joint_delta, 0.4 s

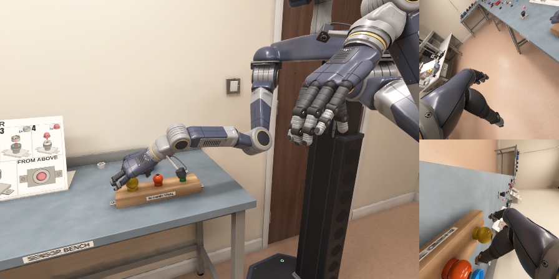R joints -41 45 44 63 -62 -52 -19, 663 -168 77, 16 -68 -72, 97 25 -1, 96, tips 15 -10 124, 24 104 125, 6 104 126, -10 40 66, -22 39 60. L joints 69 72 -34 117 71 -115 24, 396 337 333, 0 0 -100, -100 0 0, 96, tips 15 12 123, 21 -106 124, 4 -106 125, -13 -107 122, -28 -104 102. Torso joints 631. Base. Camera 737 610 439, -41 -86 -29, -90 43 -2

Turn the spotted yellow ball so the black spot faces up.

R491547503529531429448500t500497499i500502500m500502499r500500500l500500500 B500500500
